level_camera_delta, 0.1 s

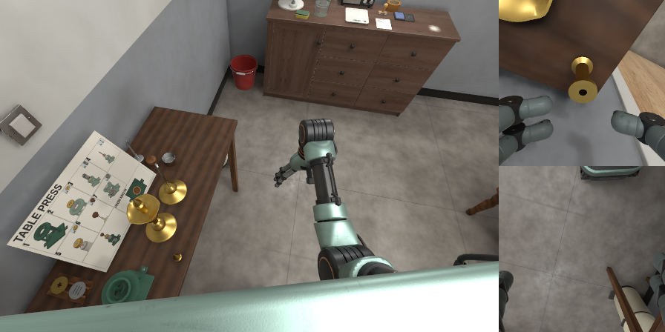R 166 675 380, 0 100 0, -100 0 -10, 126, tips 0 -75 146, 12 74 147, -12 74 147. L -722 816 -152, -28 96 -8, 18 -3 -98, 48, tips 0 33 130, 12 -32 131, -12 -32 131. Base. Camera 1693, 0 84 54, 100 0 0

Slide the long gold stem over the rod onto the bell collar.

R500500500500500500500 L504524498500500500496t500498500i500503499m500503500 B500500500
